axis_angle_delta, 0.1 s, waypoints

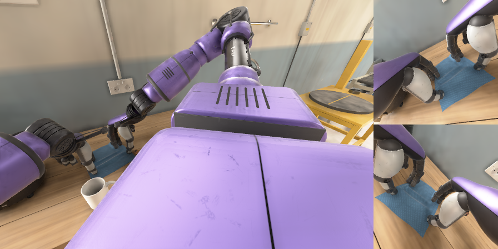R 586 -597 877, 5 9 -99, 95 -31 2, 64, tips 26 37 217, 42 124 219, 11 132 219, -17 71 115, -37 68 104. L 657 -443 878, -4 -9 -99, -84 54 -1, 58, tips 26 -40 218, 42 -124 220, 11 -125 219, -17 -70 115, -37 -68 104. Camera 85 -85 1453, 22 -80 -56, -96 -28 1

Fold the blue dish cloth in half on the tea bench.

right position: 0.0 0.0 0.0; rotation: 0.93 0.30 0.23 0.3; gripper: 5.4; thumb: 0.0 1.1 -0.2; index: 0.0 -0.4 -0.1; middle: 0.0 -0.4 -0.1; ring: 0.0 0.0 -0.4; little: 0.1 0.1 -0.3
left position: 0.0 0.0 -0.1; rotation: -0.76 -0.60 -0.25 0.5; thumb: 0.0 0.0 0.0; index: 0.0 -0.1 0.0; middle: 0.0 0.0 0.0; ring: 0.0 -0.1 -0.1; little: 0.0 -0.1 -0.1
